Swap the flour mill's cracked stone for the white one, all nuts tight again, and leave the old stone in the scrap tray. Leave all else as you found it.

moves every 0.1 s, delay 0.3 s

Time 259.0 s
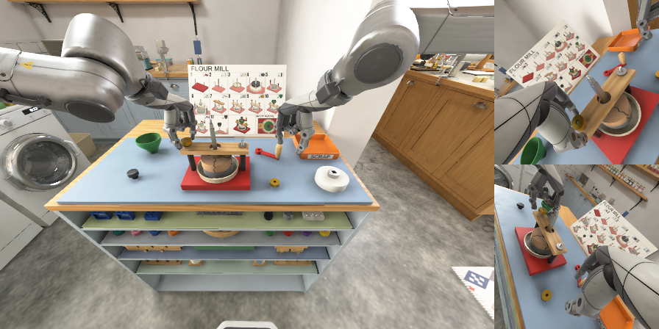C539 R527556341499600500444500583027t514520634i516581636m507547580r489543571e623502291 L458559350499600499450498413022t514476634i516423635m507453580r489456571e370500281

L500498499500543499500
L500499499499544499500
L501499499499544499500
L502499499499544499500e516512534
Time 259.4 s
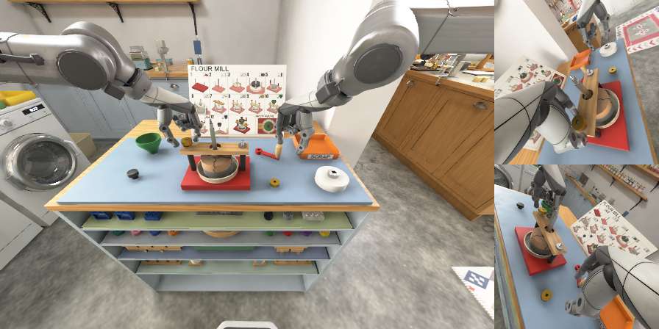C539 R527556341499600500444500583027t514520634i516581636m507547580r489543571e623502291 L458559350499600500410499457022t514476634i516423635m507453580r489456571e369503283

L502498499499544500500
L501498499499544500500
L501499499499544500500e528511537
L501499499499537500500
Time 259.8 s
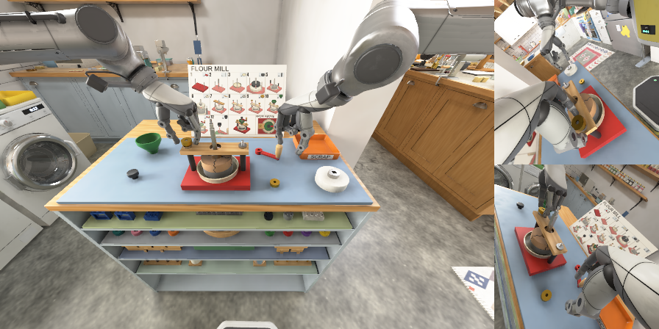C539 R527556341499600500444500583027t514520634i516581636m507547580r489543571e623502291 L458559350499600501402499518022t514476634i516423635m507453580r489456571e374509295

L501499498499525501500
L500499498499514501500
hold
hold
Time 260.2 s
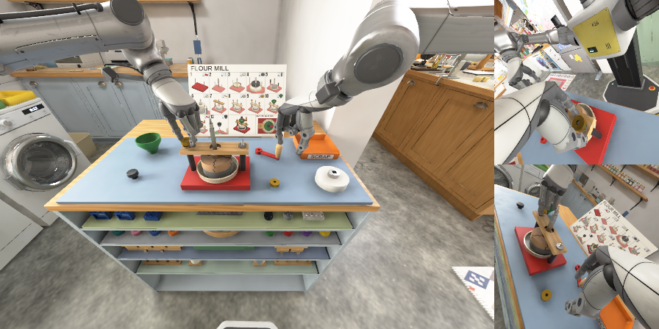C539 R527556341499600500444500583027t514520634i516581636m507547580r489543571e623501291 L458558350500600501423500564022t514476634i516423635m507453580r489456571e382512305

Lt500501500
Lt500497500i500504500
Lt501496500i500505500
Li500505500
Lt500497501i500505500
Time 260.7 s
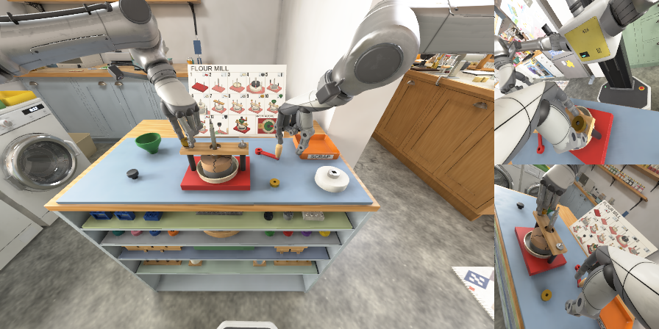C539 R527556341499600500444500583027t514520634i516581636m507547580r489543571e623501291 L458558350500600500426500567021t514475634i516423635m507453580r489456571e383512307

Lt500497501i500505500
Lt500496500i500505500
Lt501494500i500501500
Lt501495499i501505499m500500499r500500499
